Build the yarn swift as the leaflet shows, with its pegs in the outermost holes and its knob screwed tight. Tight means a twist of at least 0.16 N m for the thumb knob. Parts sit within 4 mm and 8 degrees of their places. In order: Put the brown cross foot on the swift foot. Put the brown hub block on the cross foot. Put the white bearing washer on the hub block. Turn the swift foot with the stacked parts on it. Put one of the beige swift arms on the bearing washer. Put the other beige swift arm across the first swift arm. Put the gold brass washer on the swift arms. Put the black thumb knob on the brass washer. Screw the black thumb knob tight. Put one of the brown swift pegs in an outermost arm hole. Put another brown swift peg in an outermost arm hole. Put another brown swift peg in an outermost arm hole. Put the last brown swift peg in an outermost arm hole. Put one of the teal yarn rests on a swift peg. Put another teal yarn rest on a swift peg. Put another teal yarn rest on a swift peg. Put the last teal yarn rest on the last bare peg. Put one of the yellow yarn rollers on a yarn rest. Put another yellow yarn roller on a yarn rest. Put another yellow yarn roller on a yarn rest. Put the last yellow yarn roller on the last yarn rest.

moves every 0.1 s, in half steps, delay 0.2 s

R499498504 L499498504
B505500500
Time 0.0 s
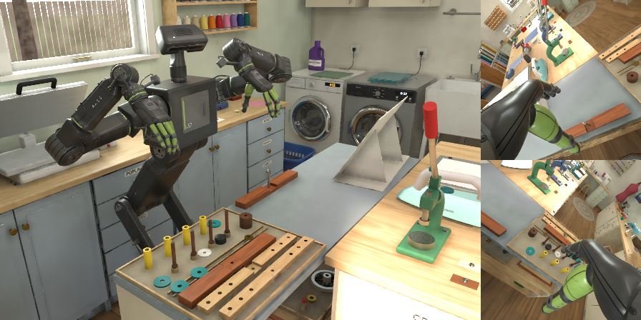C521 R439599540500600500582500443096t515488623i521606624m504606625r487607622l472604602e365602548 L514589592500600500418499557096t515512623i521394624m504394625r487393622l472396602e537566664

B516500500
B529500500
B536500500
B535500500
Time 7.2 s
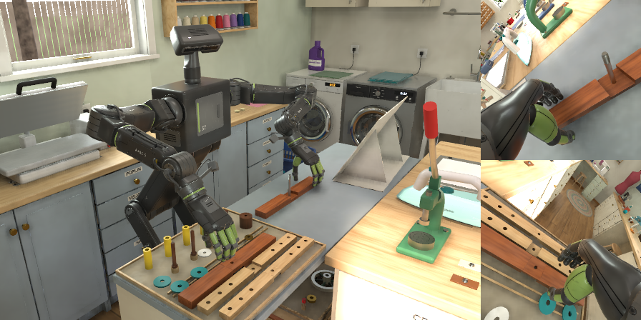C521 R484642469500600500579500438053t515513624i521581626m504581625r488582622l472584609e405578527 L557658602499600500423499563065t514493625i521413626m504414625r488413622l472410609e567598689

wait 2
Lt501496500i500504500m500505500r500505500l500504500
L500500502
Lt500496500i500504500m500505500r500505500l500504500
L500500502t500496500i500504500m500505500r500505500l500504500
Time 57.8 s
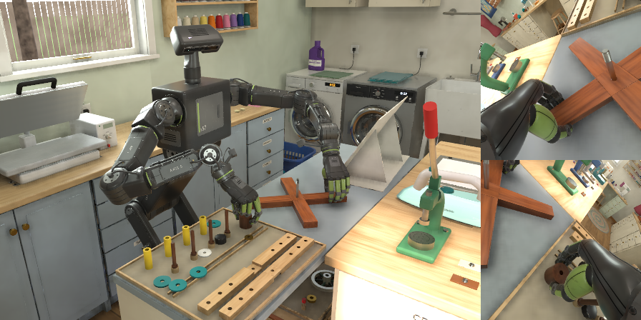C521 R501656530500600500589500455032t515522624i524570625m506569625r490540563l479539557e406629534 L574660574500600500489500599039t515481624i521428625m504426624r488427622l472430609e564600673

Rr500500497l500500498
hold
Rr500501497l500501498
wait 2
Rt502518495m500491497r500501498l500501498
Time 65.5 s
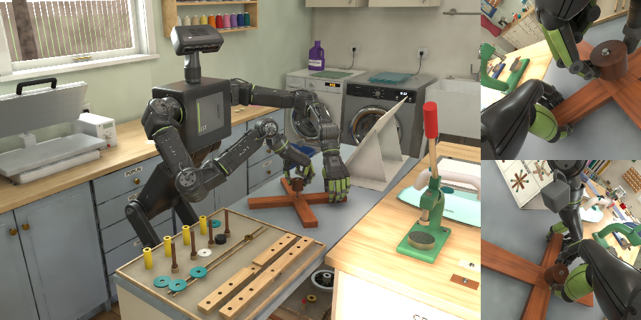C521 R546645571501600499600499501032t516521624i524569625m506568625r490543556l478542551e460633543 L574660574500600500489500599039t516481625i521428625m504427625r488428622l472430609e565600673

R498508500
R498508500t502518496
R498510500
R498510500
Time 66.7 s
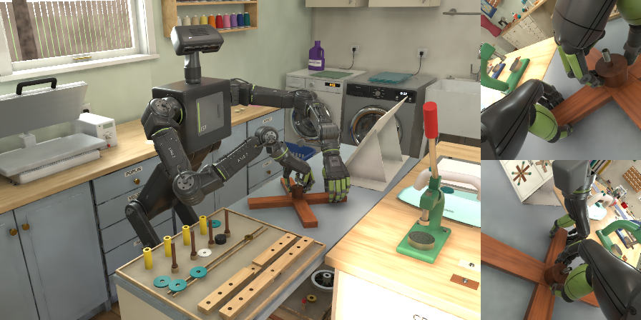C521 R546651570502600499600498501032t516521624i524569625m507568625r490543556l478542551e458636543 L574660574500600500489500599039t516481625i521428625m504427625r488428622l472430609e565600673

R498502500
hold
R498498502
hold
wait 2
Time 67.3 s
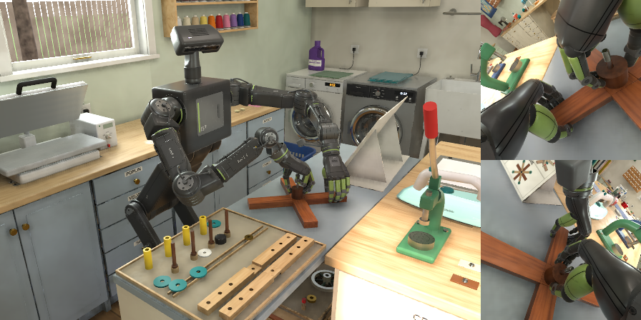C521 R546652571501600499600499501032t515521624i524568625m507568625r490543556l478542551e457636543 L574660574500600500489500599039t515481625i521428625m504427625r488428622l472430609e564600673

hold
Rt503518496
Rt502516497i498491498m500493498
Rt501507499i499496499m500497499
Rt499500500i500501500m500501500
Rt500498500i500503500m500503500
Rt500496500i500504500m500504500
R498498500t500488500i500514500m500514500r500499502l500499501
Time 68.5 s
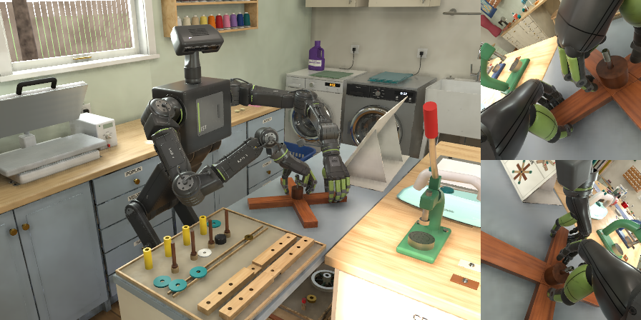C521 R546652571501600499600499501056t515511625i525582626m507581625r490542558l478541553e457636543 L574660574500600500489500599039t515481625i521428625m504427625r488428622l472430609e565600673

hold
R498492502l500500502
R498486502r500501502l500500501
R498476502
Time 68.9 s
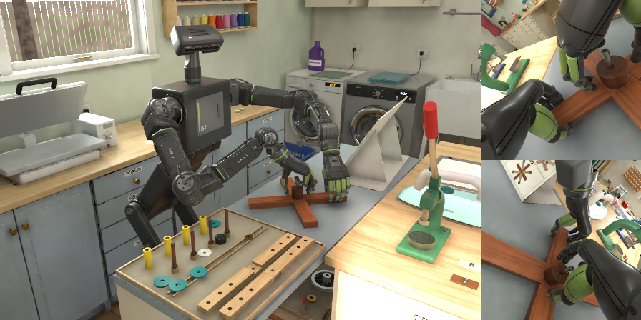C521 R546652570501600499600499501058t515510625i524583626m507584625r490539564l479539558e457636543 L574660574500600500489500599039t515481625i521428625m504427625r488428622l472430609e565600673

R498466500
R498454500
R498442500
R495442497
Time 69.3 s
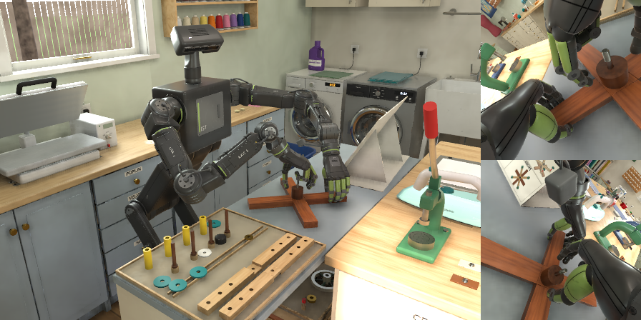C521 R546648570502600499600498501058t515510625i523583626m507584625r490540566l479539559e459634543 L574660574500600500489500599039t515481625i521428625m504427625r488428622l472430609e565600673

R488448490502500502500
R481458485
R481468483500500502500
R484480488
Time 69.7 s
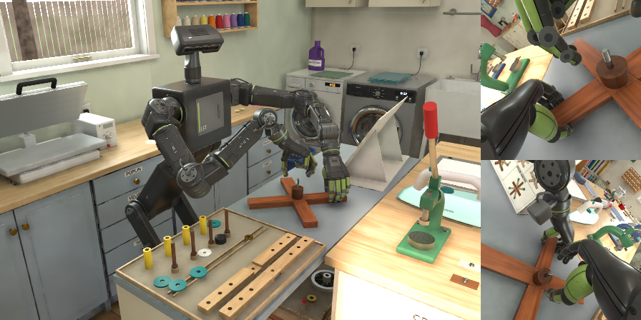C521 R544635569501600500600499500058t515510625i523583626m507584625r490540566l479539559e462628541 L574660574500600500489500599039t515481625i521428625m504427625r488428622l472430609e565600673

R491486493500500502500
R495492497 Li499512498m500503499
hold
hold
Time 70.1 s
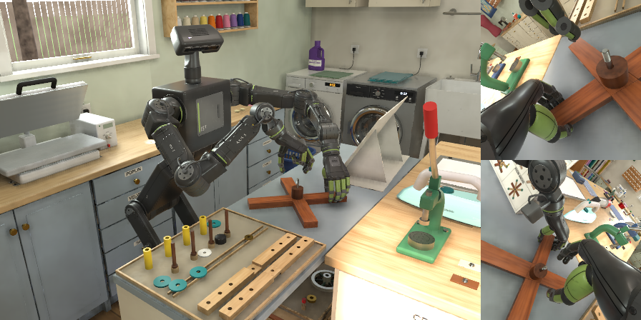C521 R541631566500600500600500501058t515510625i523583626m507584625r490540566l479539559e461626539 L574660574500600500489500599039t515481625i521428625m504427625r488428622l472430609e565600673

hold
Rt500499500i500502500m499498499
Rt500493501i498508501m499484493
Rt500485500i495516500m498470478
Rt500481498i494518498m500467461
Rt500485498i494513497m501477462
hold
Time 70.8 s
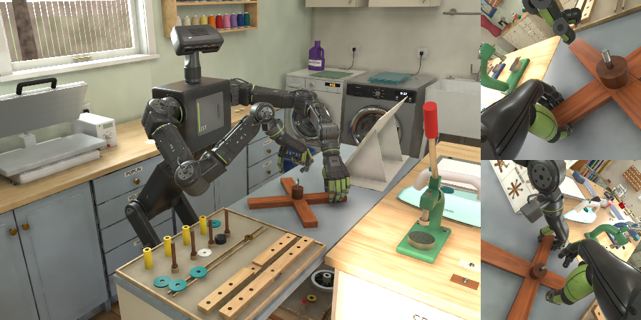C521 R541631566500600500600500501060t515506625i522589626m506573621r490540566l479539559e461626539 L574660574500600500489500599039t515481625i521428626m504427624r488428622l472430609e565600673

hold
Rm500500494
hold
hold
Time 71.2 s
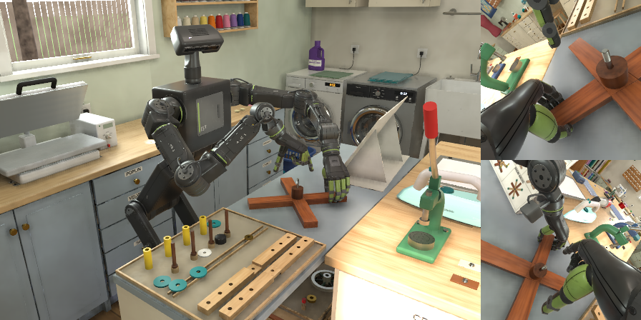C521 R541631566500600500600500501071t515488623i516605624m506543579r490540566l479539559e461626539 L574660574500600500489500599039t515481625i521428626m504427624r488428622l472430609e565600673

hold
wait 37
R493498497t500515502i500484501
R486498490t500516500i500482497
R479498481t500514498i500485494
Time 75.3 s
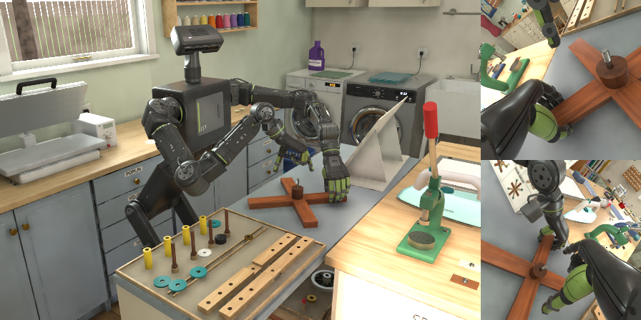C521 R541631566500600500600500501072t515488623i515606624m506544574r490540566l479539559e461626539 L574660574500600500489500599039t515481625i521428626m504427624r488428622l472430609e565600673

R472496474t500509492i501487483
R462496465t500511486i499495493
R457496458t501509486i500496493
R452494453500498500500t500504491i500499496
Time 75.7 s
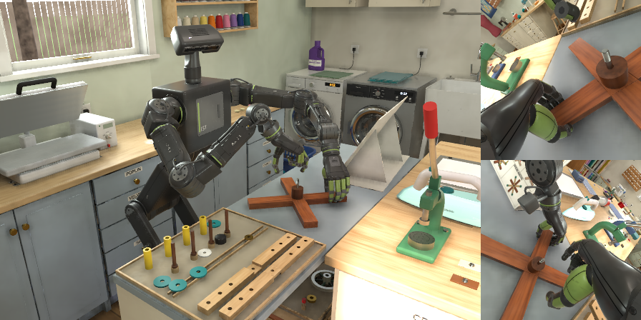C521 R537631562500600500600500500042t515506621i516583617m506544574r490540566l479539559e456626537 L574660574500600500489500599039t515481625i521428626m504427624r488428622l472430609e565600673

R450496449t499501499i500498498
R449498447t499504500i500495499m500500498r500500498l500500499
R451496447t500501499i500500499m501500500r500500501l500500501
R452494449r500500501l500500501
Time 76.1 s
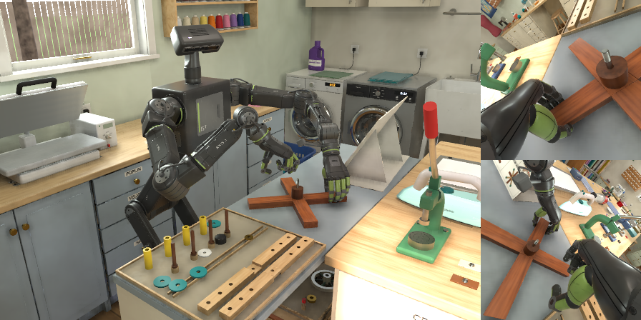C521 R527630551500600500600500501031t516514608i516579609m506544574r490540566l479539559e444626532 L574660574500600500489500599039t515481625i521428626m504427624r488428622l472430609e565600673

R450496449m500500501r500500501
R450494451
R450494451500498500500
R450496451
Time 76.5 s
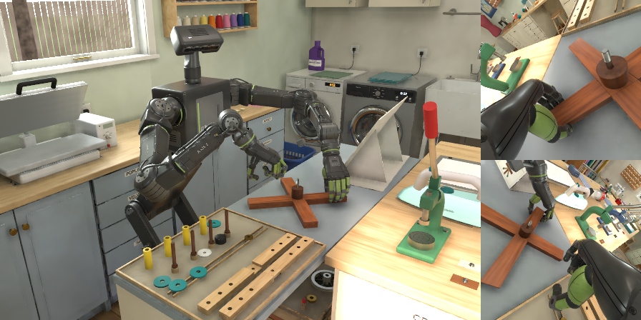C521 R516630539500600500600500501030t516516608i516578608m507544574r490540566l479539560e431624529 L574660574500600500489500599039t515481625i521428626m504427624r488428622l472430609e565600673

R450496449
R448496449498500502500
R448496451
R450496451
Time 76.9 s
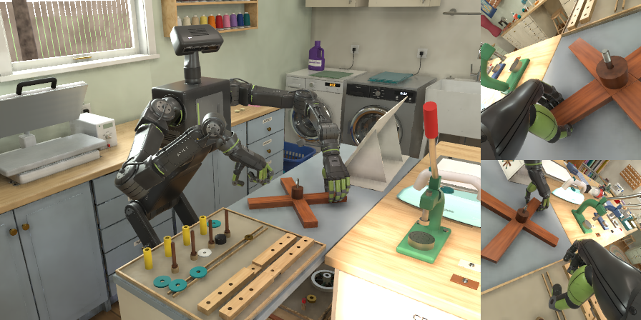C521 R505629527500600501600500502030t516516608i516579608m506544574r490540566l479539560e418622528 L574660574500600500489500599039t515481625i521428626m504427624r488428622l472430609e565600673

R450496449500498500500 Li501512497m500502499r499504499
R450496449
R450496449
R450496449
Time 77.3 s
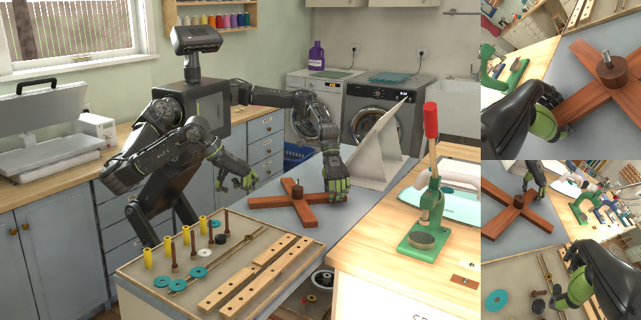C521 R494629516500600500600500503030t516516608i516579608m506544574r490540566l479539560e407618529 L574660574500600500489500599039t515481625i521428626m504427624r488428622l472430609e565600673

R450496451
R450504453
R455514454
R464528463
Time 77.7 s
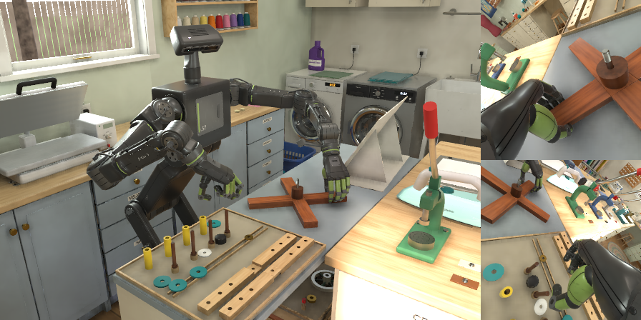C521 R483629504500600500600500503030t516516608i516579608m506544574r490540566l479539560e399614530 L574660574500600500489500599039t515481625i522428626m504427624r487428622l472430609e565600673

R474538474
R481540485
R487532492
R491520497498498500500
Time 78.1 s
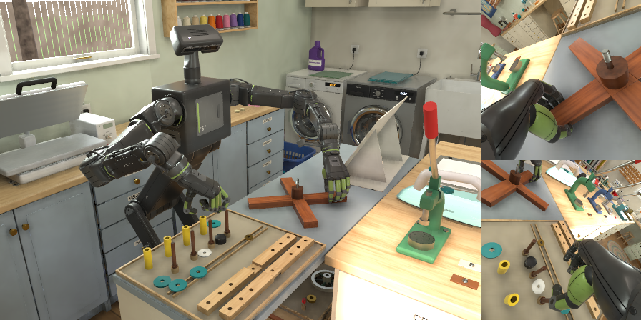C521 R475635495500600500600500503030t516516608i516579608m506544574r490540566l479539560e395613532 L574660574500600500489500599039t515481625i522428626m504427624r487428622l472430609e565600673

R494512501
R498504502500500500500
hold
hold
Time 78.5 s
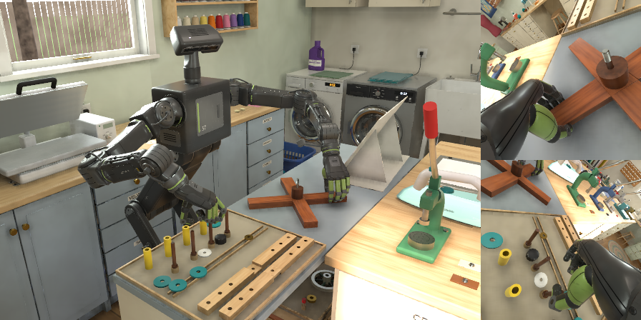C521 R472641493500600500600500504030t516516608i516579608m506544574r490540566l479539560e393615533 L574660574500600500489500599039t515481625i522428626m504427624r487428622l472430609e565600673

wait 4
R499496504
hold
R499498504
hold
hold
R499502504500498500500
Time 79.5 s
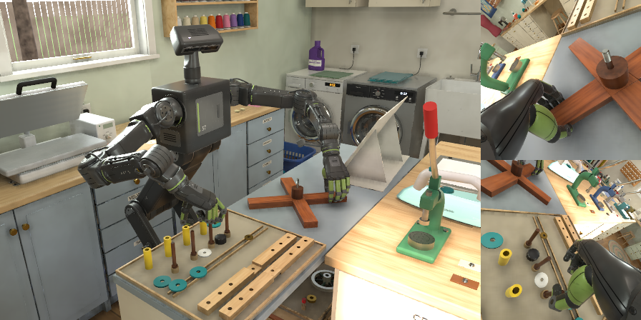C521 R473641493500600500600500504030t516516608i516579608m506544574r490540566l479539560e393615533 L574660574500600500489500599039t515481625i522428626m504427624r487428622l472430609e565600673

R499506504
R499508504500498500500
R498506502500496500500
R500508502
R501508504498498500500
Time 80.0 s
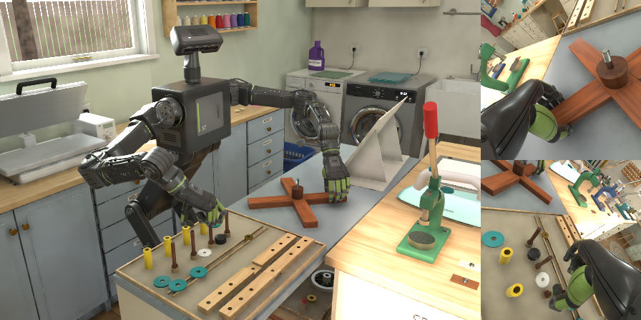C521 R473642493500600500600500505030t516516608i516579608m506544574r490540566l479539560e393615533 L574660574500600500489500599039t515481625i522428626m504427624r487428622l472430609e565600673

R499508504
R499508504
R499508504 Li498513497r501504499
R499508504
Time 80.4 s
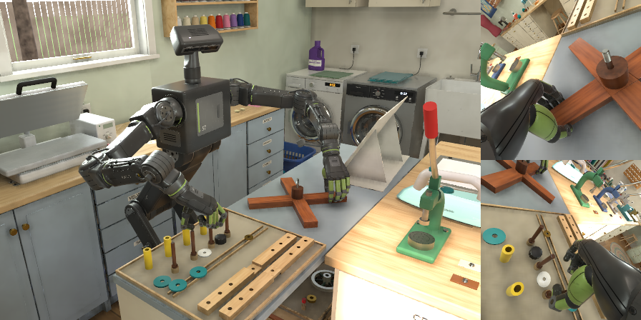C521 R473644493499600500600501507030t516516608i516579608m506544574r490540566l479539560e393616534 L574660574500600500489500599039t515481625i522428626m504427624r487428622l472430609e565600673

R499510504
R499510504
R499508504
R500506502
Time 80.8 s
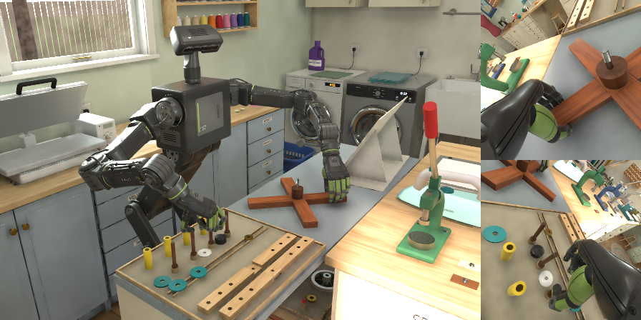C521 R473647493499600500600501507030t516516608i516579608m506544574r490540566l479539560e393617534 L574660574500600500489500599039t515481625i520428625m504427624r488428622l472430609e565600673

R500508502
R499508504
R499508504
R500508502
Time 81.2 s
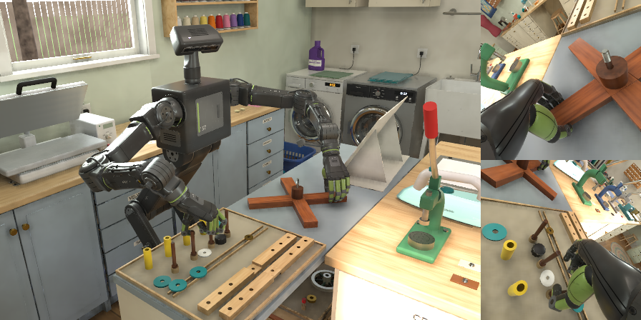C521 R473650493500600500600500507030t516516608i516579608m506544574r490540566l479539560e393618534 L574660574500600500489500599039t515481625i520428625m504427624r488428622l472430609e565600673

R500508502
R498508502
R499508504
R499508504
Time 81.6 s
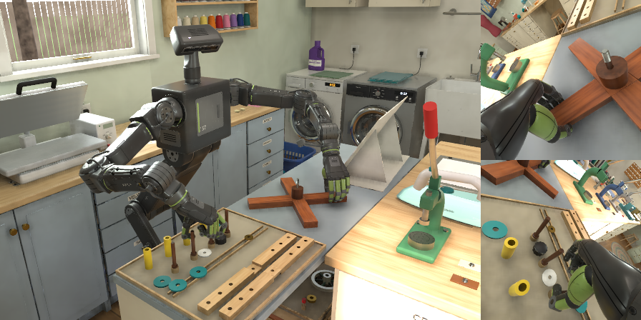C521 R473652493499600500600501507030t516516608i516579608m506544574r490540566l479539560e393619535 L574660574500600500489500599039t515481625i520428625m504427624r488428622l472430609e565600673

R499508504
R498508502
R498508502
R499510504
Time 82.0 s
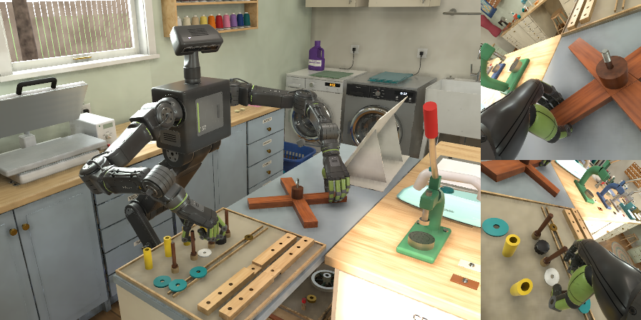C521 R473655494499600500600501507030t516516608i516579608m506544574r490540566l479539560e392620535 L574660574500600500489500599039t515481625i520428625m504427624r488428622l472430609e565600673

R499510504
R500508502
R500508502
R501508504
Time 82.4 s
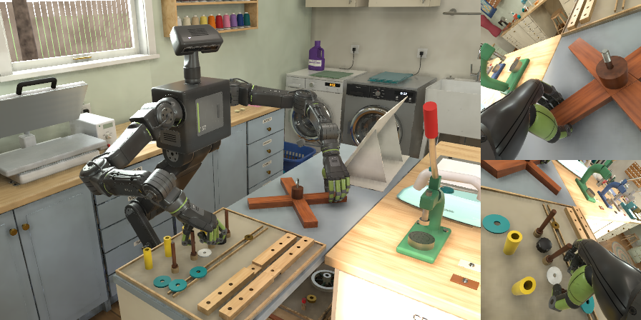C521 R472657494499600500600501507030t516516608i516579608m506544574r490540566l479539560e392621536 L574660574500600500489500599039t515481625i520428625m504427624r488428622l472430609e565600673

R499508504
R498508502
R498508502
R498508502
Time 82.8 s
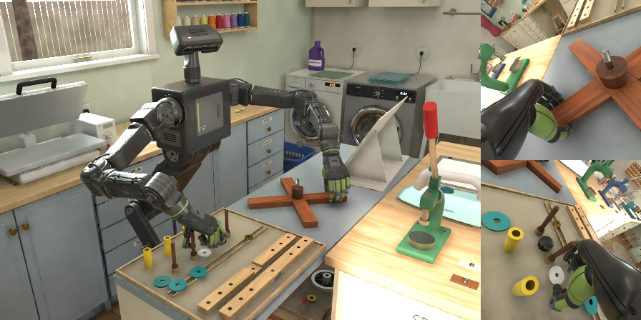C521 R473660494500600500600501507030t516516608i516579608m506544574r490540566l479539560e392622536 L574660574500600500489500599039t515481625i520428625m504427624r488428622l472430609e565600673

R498504502
R501502504
R501500504
R501500504
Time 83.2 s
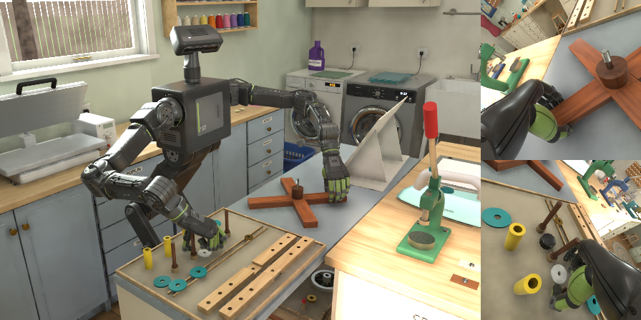C521 R472662494499600500600501507030t516516608i516579608m506544574r490540566l479539560e392623537 L574660574500600500489500599039t515481625i520428625m504427624r488428622l472430609e565600673

R498502502
R498502502
R498500502
R498500502
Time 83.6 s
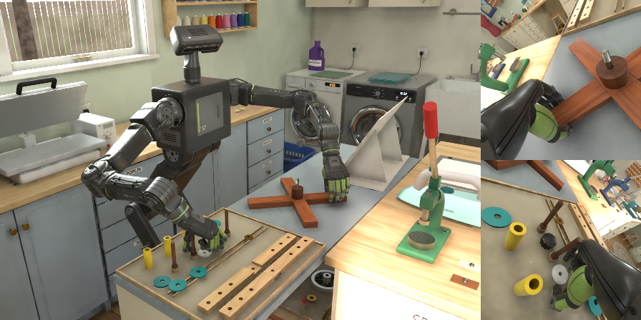C521 R473663494499600500600501507030t516516608i516579608m506544574r490540566l479539560e392624537 L574660574500600500489500599039t515481625i520428625m504427624r488428622l472430609e565600673

R500500502
R500500502
R501500504
R499502504
